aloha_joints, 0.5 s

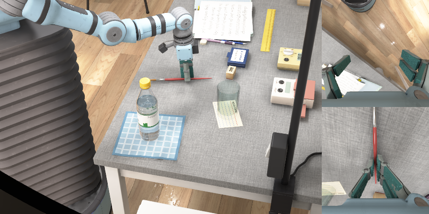R joints 49 7 39 3 -85 25, 528 -278 21, 6 -3 -100, 50 87 0, 6. L joints 65 0 44 0 -109 0, 551 213 175, 0 0 -100, 0 100 0, 120. Torso joints 337. Camera -181 -1460 1081, 34 67 -66, 87 -49 -5
[1.127, 0.000, 0.776, -0.001, -1.904, -0.001, 1.00, 0.856, 0.119, 0.683, 0.052, -1.480, 0.431, 0.05, 0.337]

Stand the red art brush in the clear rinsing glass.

[1.133, -0.001, 0.762, -0.001, -1.896, 0.000, 1.00, 0.855, 0.131, 0.909, 0.056, -1.704, 0.433, 0.00, 0.337]
